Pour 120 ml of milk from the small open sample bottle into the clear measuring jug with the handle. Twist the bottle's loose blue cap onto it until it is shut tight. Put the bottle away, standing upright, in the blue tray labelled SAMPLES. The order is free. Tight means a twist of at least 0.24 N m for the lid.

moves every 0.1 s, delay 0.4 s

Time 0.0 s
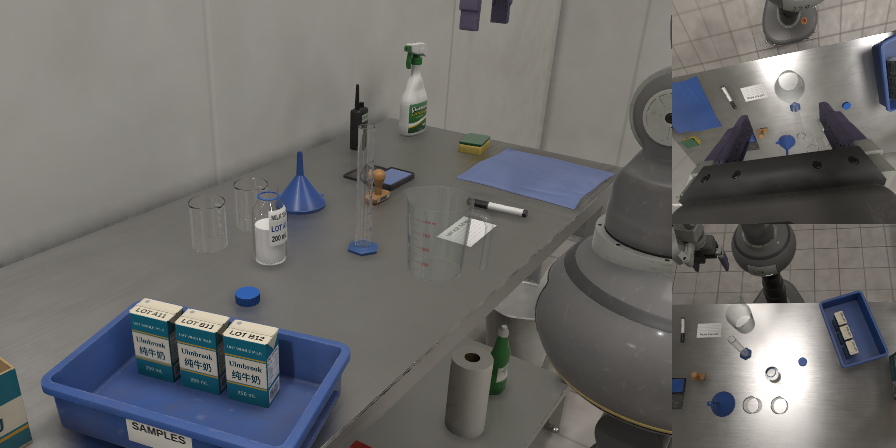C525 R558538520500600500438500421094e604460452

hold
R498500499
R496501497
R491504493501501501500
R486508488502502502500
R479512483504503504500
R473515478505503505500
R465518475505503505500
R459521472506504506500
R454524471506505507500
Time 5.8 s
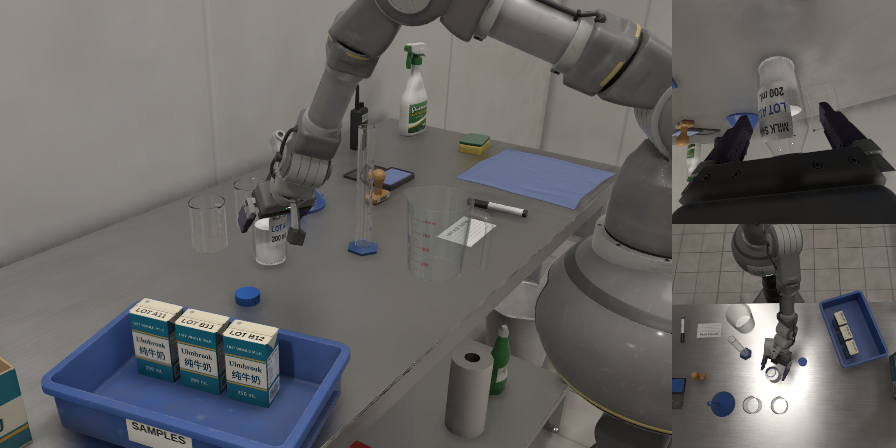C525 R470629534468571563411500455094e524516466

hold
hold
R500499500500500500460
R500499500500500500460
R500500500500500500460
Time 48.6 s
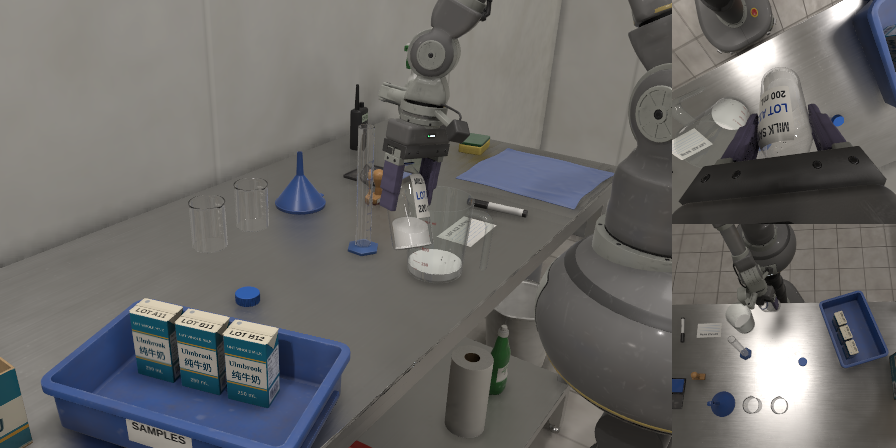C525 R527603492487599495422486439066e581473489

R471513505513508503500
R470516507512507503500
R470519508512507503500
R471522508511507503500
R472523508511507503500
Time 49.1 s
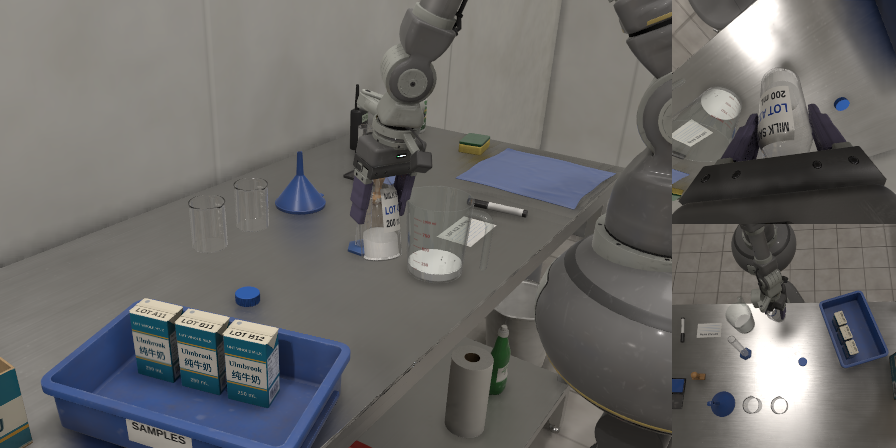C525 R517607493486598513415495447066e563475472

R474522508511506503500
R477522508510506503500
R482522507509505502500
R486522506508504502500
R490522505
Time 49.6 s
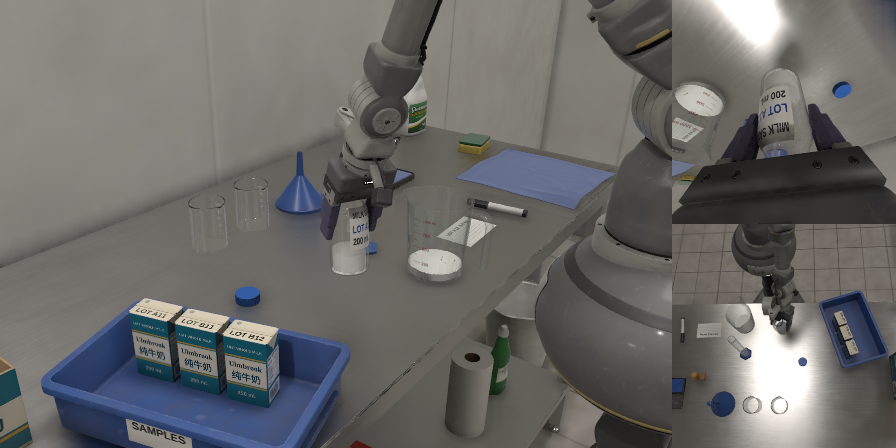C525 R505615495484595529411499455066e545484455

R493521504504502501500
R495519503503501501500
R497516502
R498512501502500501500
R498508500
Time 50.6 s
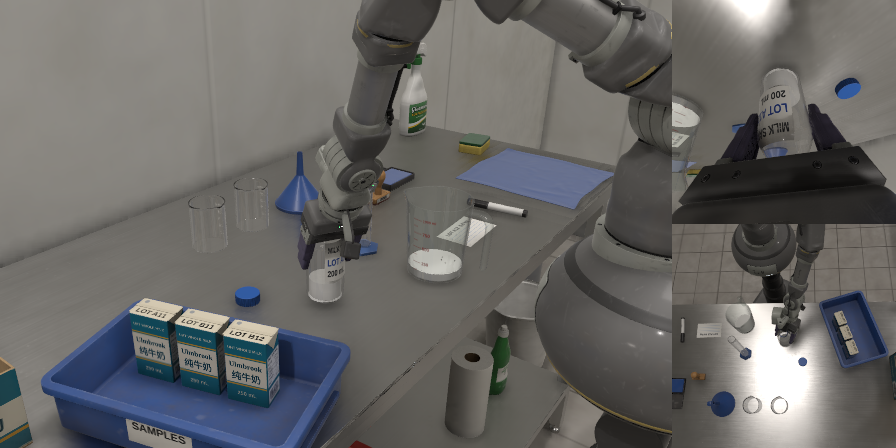C525 R496630498483589543408501462066e529505436

R501501501
R501502500
R500503500
R500504500
R500504500
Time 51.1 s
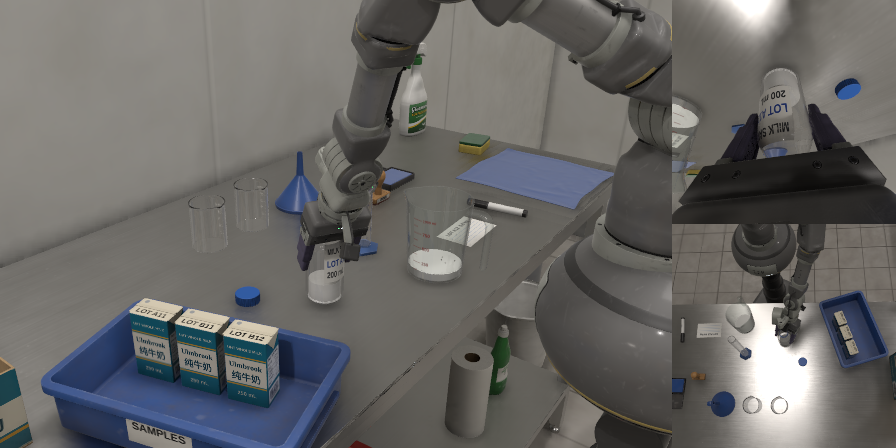C525 R496630498483589543408501462066e528505436

R501504500
hold
hold
R500501500
hold
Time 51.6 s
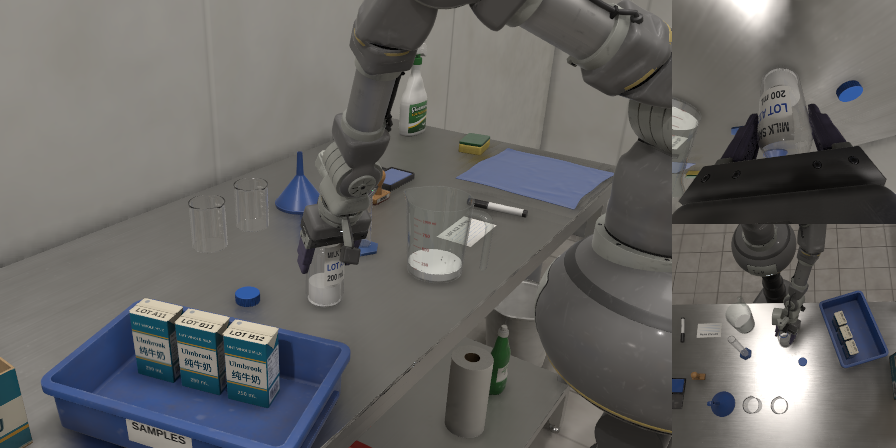C525 R496632499483589543408501462066e528507436

hold
hold
R500501500500500500528
hold
hold
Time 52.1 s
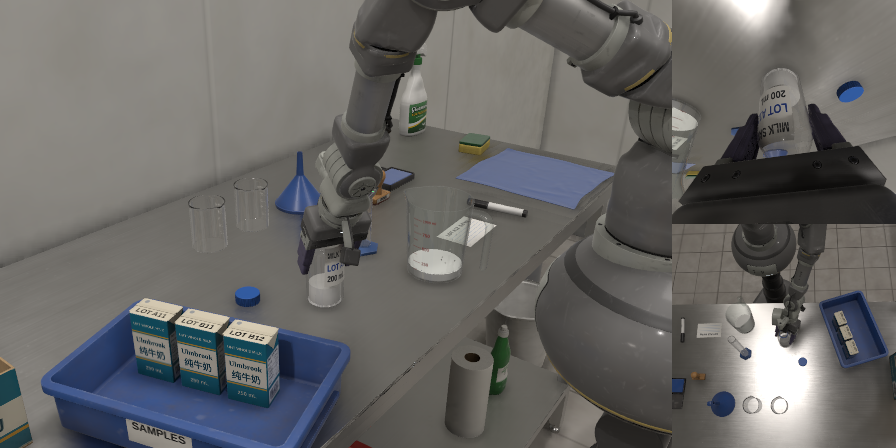C525 R496632499483589543408501462066e527507436

hold
hold
hold
hold
hold
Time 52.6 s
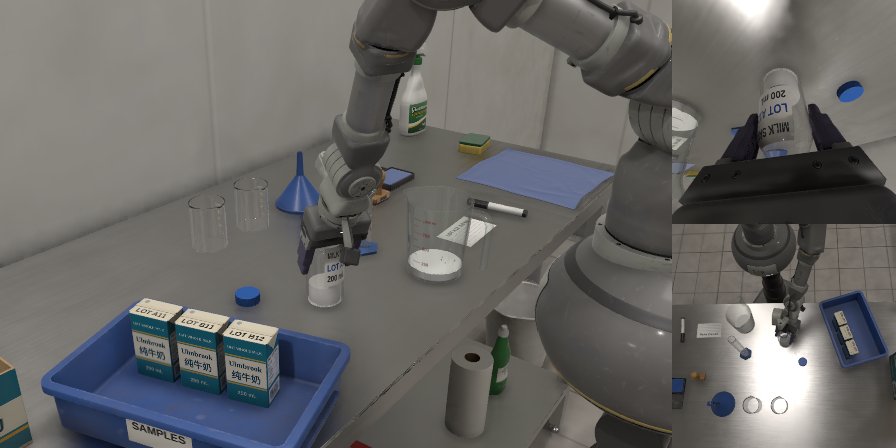C525 R496632499483589543408501462072e527507436

R501499499
R502497498
R503492497
R505487495
R505481493
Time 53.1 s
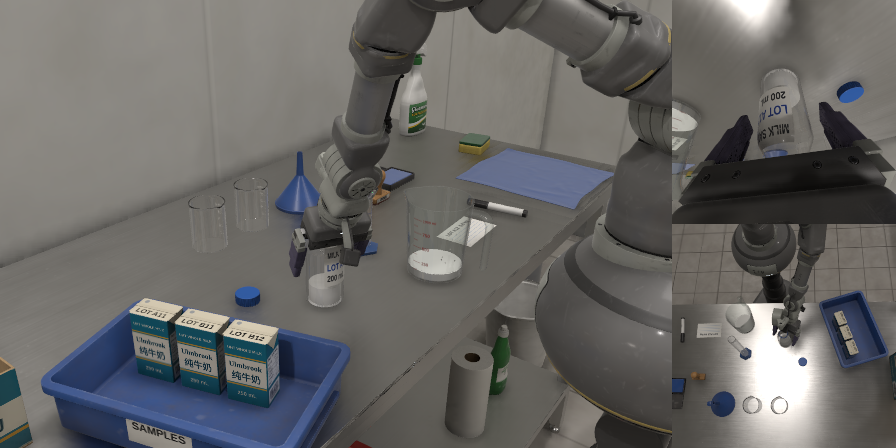C525 R496632499483589543408501462094e527508436

R505476491
R504473490
R503471490
R501470491499499499500
R498470492497497498500
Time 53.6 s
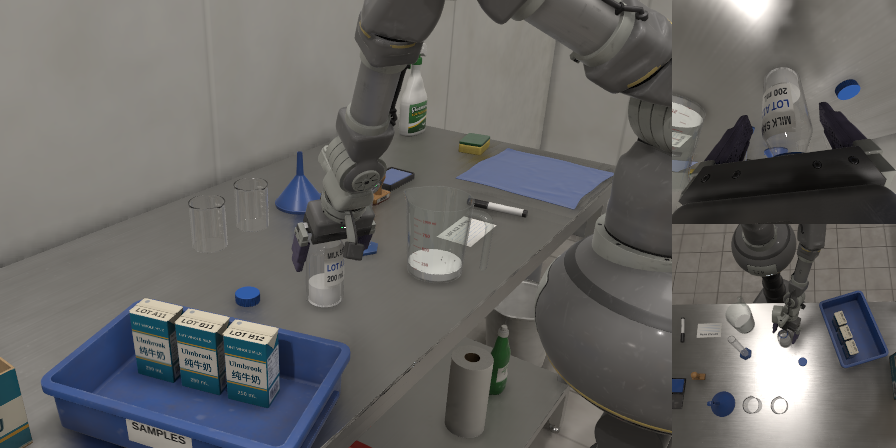C525 R497629497483589543408500462094e529504435

R495471493495495498500e525466534
R493472494494493497500
R493473494494492498500
R492475494494492498500
R493479495495494498500
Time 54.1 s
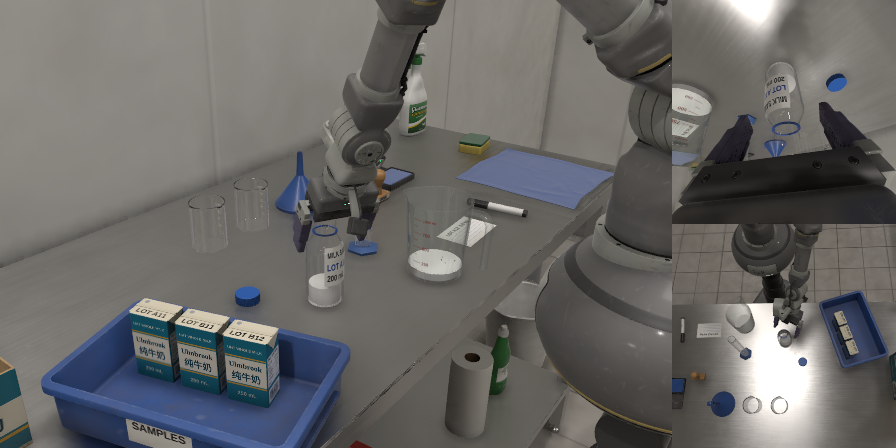C525 R498617493483589542408501460094e536494435

R495485496496495498500
R497490498
hold
hold
hold
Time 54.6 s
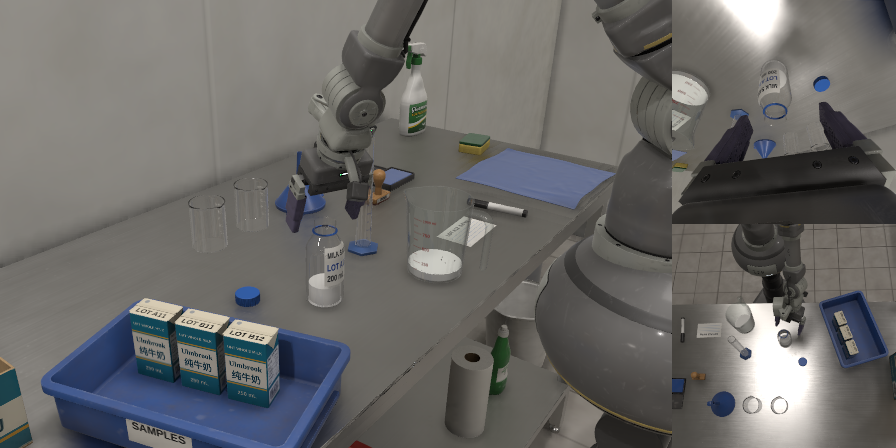C525 R495608491482593533412500452094e546483449

hold
R499499500499498500500
R498499499498496499497
R496498498497491498507
R493497496496486496504
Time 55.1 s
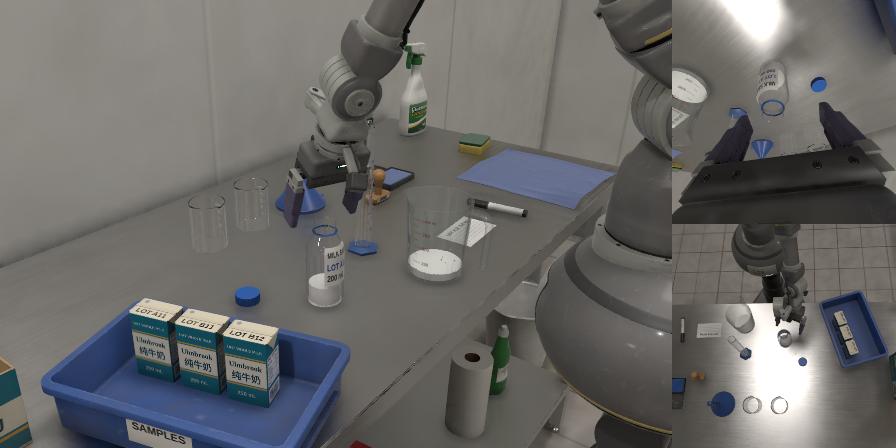C525 R494606490482593531413501450094e548481453

R491496494495480495500
R488495493494475493490
R486495493493471492494
R485495493492467491500
R483496494491465491500
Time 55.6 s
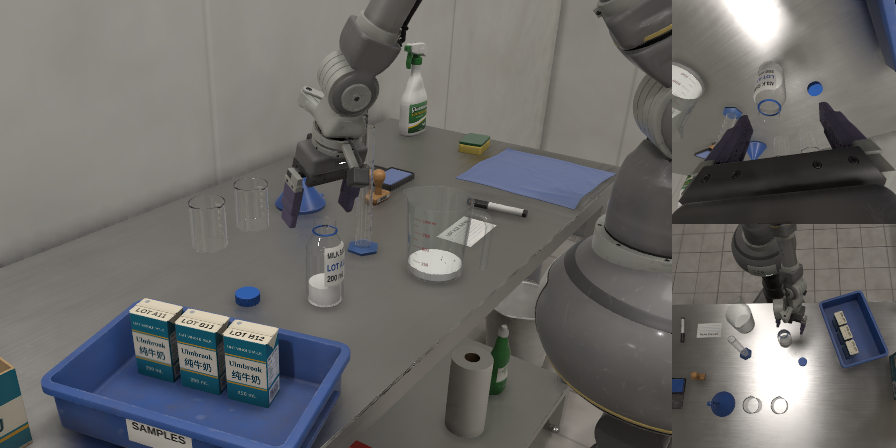C525 R493605490482595527419501442091e549481457

R482497495491462491495
R481499496493461491500
R479500498496460493492
R478502499499461494500
R477504500500461495497
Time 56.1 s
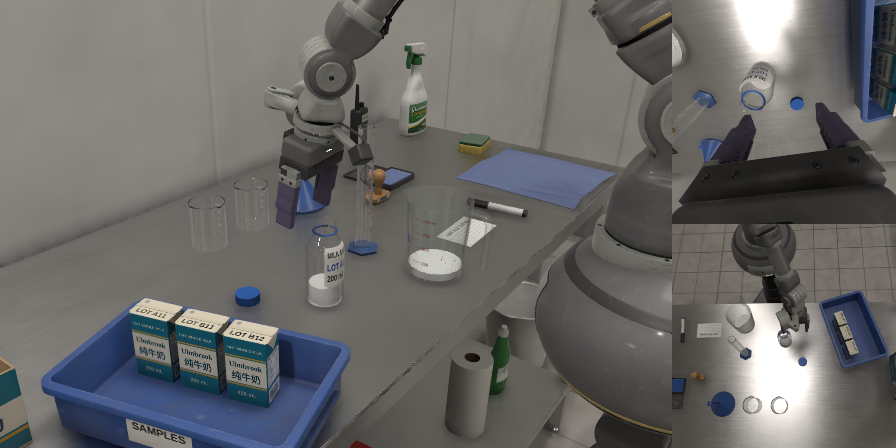C525 R487604487486598512449503414085e552482473

R476506502500461495500
R476508503500460495497
R477509504500460496500
R479510505500460496497
R482510506501460497500
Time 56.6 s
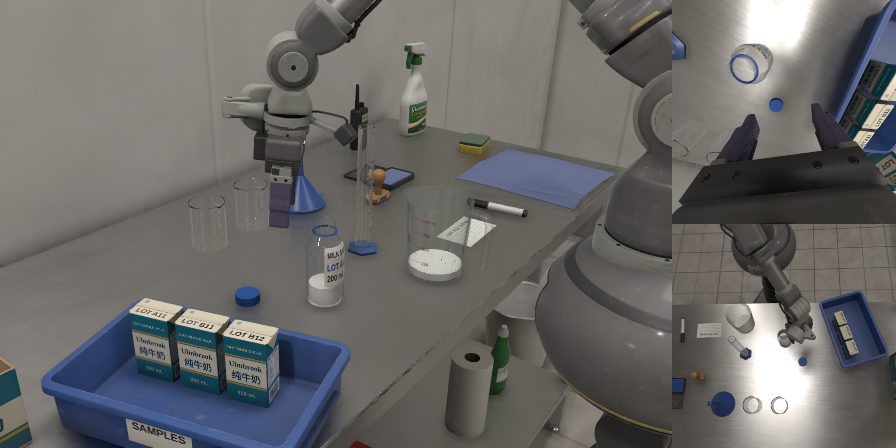C525 R479604486493600502500502400074e550491487

R484510509501460497500e489529515
R487511510501460498500
R488513510500460499500
R489516510500460500500
R489519510500460500500
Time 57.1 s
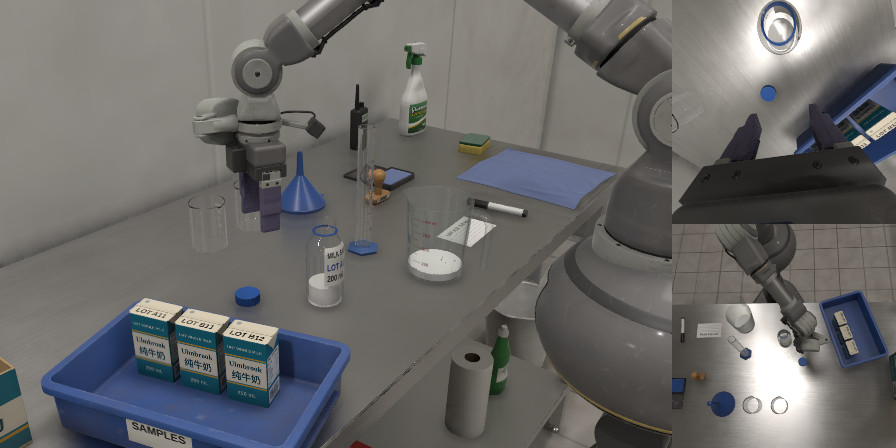C525 R471608488499600500552500415068e543503493

R490520510500460501500
R491522510500460500500
R493522509500460500500
R494523507500461500500
R496524505500462501500
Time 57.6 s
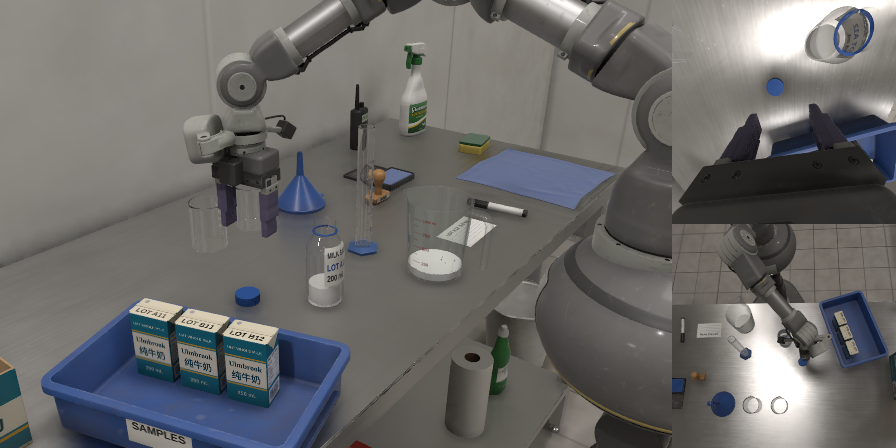C525 R466614492501600500589500454068e540513498

R498525504499463501500
R499526503500465500500e499525509
R500526503500467500500
R499526502500470500500
R500525502500472500500
